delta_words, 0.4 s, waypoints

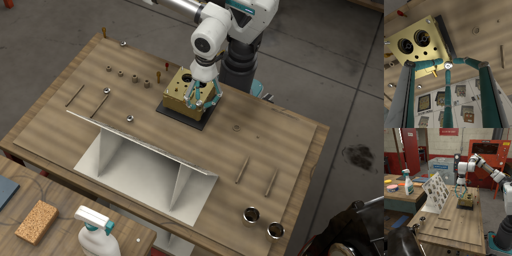R 98 1124 862, 0 100 0, 20 0 -98, 31, tips 0 -22 199, 19 11 199, -19 11 200. Base. Camera 1250, 5 83 56, 100 -7 0

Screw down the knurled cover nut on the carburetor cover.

R right 1 down 1 near 2 tipaway 0 close 25t500513497i484492496m516491495 B500500500
